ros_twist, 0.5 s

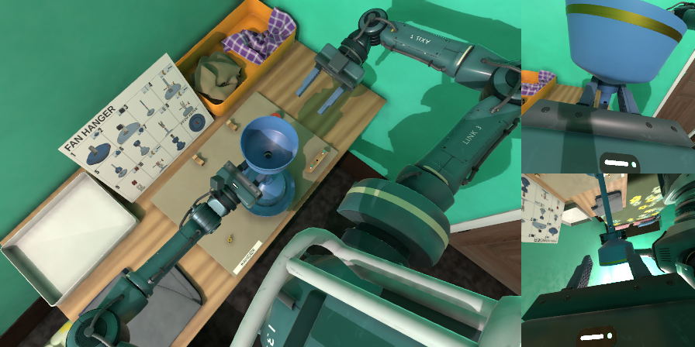R 317 -395 412, 14 90 -41, -99 16 0, 59. L 331 -235 355, -15 -99 7, -99 15 -1, 34. Base. Camera 192 -9 1059, 17 -25 -95, -81 -58 0

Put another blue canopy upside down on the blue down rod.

right_twist: {linear: {x: 0.000, y: 0.000, z: 0.000}, angular: {x: 0.00, y: 0.00, z: 0.00}}
right_gripper: {position: 0.059}
left_twist: {linear: {x: -0.002, y: -0.001, z: -0.020}, angular: {x: 0.00, y: 0.00, z: 0.00}}
left_gripper: {position: 0.001}
cmd_vel: {linear: {x: 0.000, y: 0.000}, angular: {z: 0.000}}
